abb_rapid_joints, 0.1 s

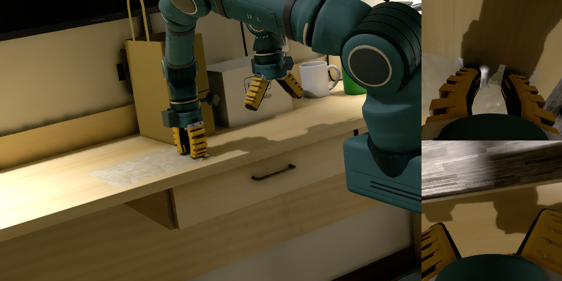R joints -34 55 -15 88 -9 46 31, 563 55 91, 0 0 -100, 0 100 0, 87. L joints 18 57 16 78 -44 52 -66, 645 245 14, 0 0 -100, -100 -5 0, 31. Torso joints 21. Camera -754 952 444, 85 -46 -26, -50 -85 -14
T_ROB_R: MoveAbsJ [-34.1,55.4,-14.6,88.1,-8.6,46.3,31.2], vmax, fine, tool0;
T_ROB_R: g_MoveTo 87.0;
T_ROB_L: MoveAbsJ [17.5,56.8,16.0,78.3,-44.5,51.7,-66.0], vmax, fine, tool0;
T_ROB_L: g_MoveTo 31.3;
Set_torso [20.6];

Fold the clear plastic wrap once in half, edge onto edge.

T_ROB_R: MoveAbsJ [-34.1,55.4,-14.6,88.0,-8.6,46.3,31.2], vmax, fine, tool0;
T_ROB_L: MoveAbsJ [15.4,56.9,15.6,80.4,-45.1,50.6,-63.9], vmax, fine, tool0;
T_ROB_L: g_MoveTo 29.3;
